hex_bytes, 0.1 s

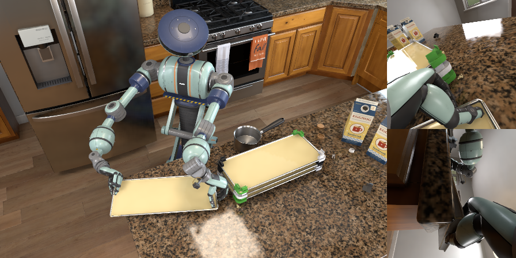R -382 1155 867, 10 32 -94, 89 -44 -6, 0, tips 14 39 125, 17 49 125, 6 45 63, -10 43 55. L 88 1160 833, 5 99 -15, -99 3 -13, 16, tips 56 -11 117, 20 -41 116, 5 -42 114, -11 -44 112. Camera 1168, -2 67 75, 100 2 0

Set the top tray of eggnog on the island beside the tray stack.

800800800800800800FFF800800800800800800800800800800800800800800800800800800C8B81982C7F7800800800800800800800800800
